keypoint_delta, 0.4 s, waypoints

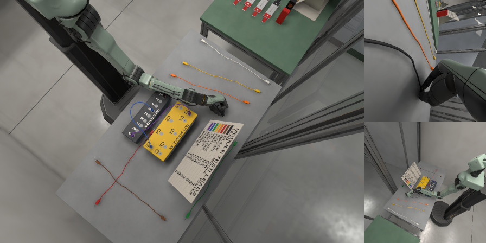R 237 1272 348, 46 70 -55, 79 -4 61, 1, tips 19 41 149, 21 69 151, 8 52 89, -14 48 80. Base. Camera 1289, 0 98 22, 100 0 0

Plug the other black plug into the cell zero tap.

R500501500503501502496501497t505537484i507463481m500500493r500500494 B500500500
